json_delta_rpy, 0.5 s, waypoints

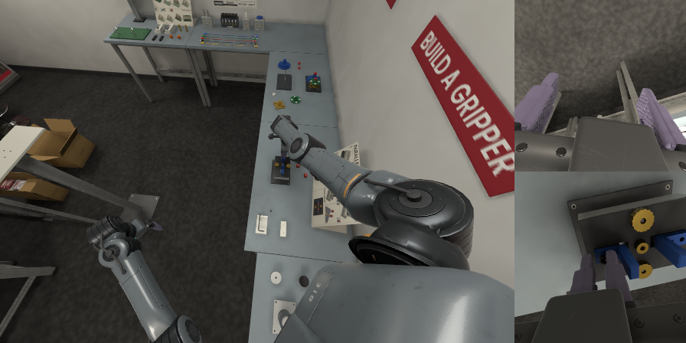R 430 -575 977, -7 10 -99, -55 82 12, 15. L 587 173 1116, 0 0 -100, 0 -100 0, 94. Base. Camera 200 -49 1851, 29 -35 -89, -77 -64 0

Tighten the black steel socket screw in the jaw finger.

{"right": {"position": {"x": 0.1, "y": -0.3, "z": 2.3}, "rotation": {"roll": 0.5, "pitch": -7.1, "yaw": 59.6}}, "left": {"position": {"x": 0.0, "y": 0.5, "z": 0.1}}, "base": {"forward": 0.0, "left": 0.1, "turn_left": 0.0}}
